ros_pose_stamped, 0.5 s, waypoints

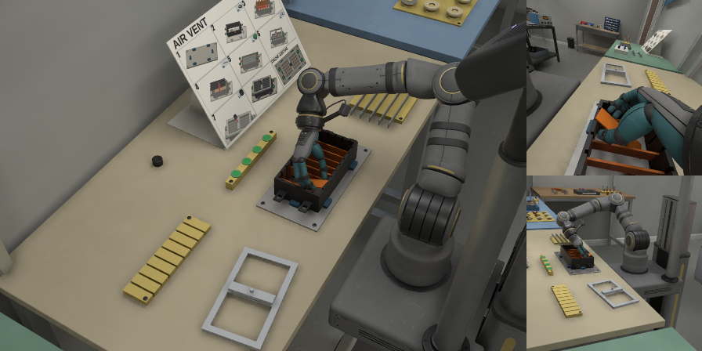R 321 -42 919, -53 15 -84, 25 97 2, 31, tips 13 17 105, 20 62 105, 6 60 105. Base. Camera -81 847 1922, 37 -60 -71, -86 -51 -2
pose: {position: {x: 0.3212, y: -0.0417, z: 0.9191}, orientation: {x: -0.119, y: -0.951, z: -0.045, w: 0.282}}
gripper: {position: 0.0313}
thumb: {thumb_x: 0.0129, thumb_y: 0.0167, thumb_z: 0.1048}
index: {index_x: 0.0198, index_y: 0.0616, index_z: 0.1054}
middle: {middle_x: 0.0055, middle_y: 0.0596, middle_z: 0.1048}
base: {forward: 0.0000, left: 0.0000, turn_left: 0.000}

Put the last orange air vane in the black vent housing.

pose: {position: {x: 0.3198, y: -0.0414, z: 0.9173}, orientation: {x: -0.121, y: -0.951, z: -0.040, w: 0.283}}
gripper: {position: 0.0211}
thumb: {thumb_x: 0.0128, thumb_y: 0.0226, thumb_z: 0.1048}
index: {index_x: 0.0198, index_y: 0.0566, index_z: 0.1054}
middle: {middle_x: 0.0055, middle_y: 0.0555, middle_z: 0.1058}
